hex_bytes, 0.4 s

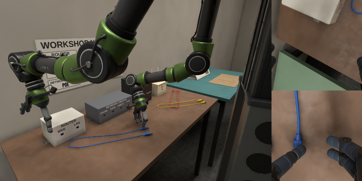R 32 484 795, 5 100 1, -46 1 89, 33, tips 0 -26 146, 12 24 147, -12 24 147. L -399 339 575, -30 94 15, 84 34 -42, 126, tips 0 75 145, 12 -74 147, -12 -74 147. Base. Camera 514, 0 35 94, 100 0 0

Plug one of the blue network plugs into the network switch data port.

7F5810809800800800C1A800800800800800800800800800800800800800800800000800800800800800800800800800800800800
